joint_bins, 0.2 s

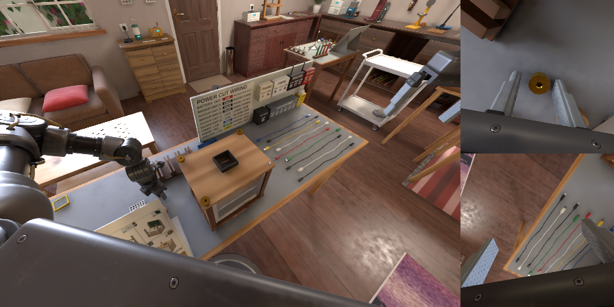R joints 142 33 -132 89 -85 42 131, 520 -360 1232, 0 0 -100, 0 100 0, 110. L joints 82 59 -124 115 -54 -20 -59, 364 401 778, 0 0 -100, -33 -94 0, 42. Torso joints 760. Base. Head 12 50. Camera 126 16 1451, 63 13 -77, 21 -98 0

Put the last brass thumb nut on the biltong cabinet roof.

128 128 128 128 128 128 128 255 128 128 128 128 128 128 128 30 128 128 128 128 128 128
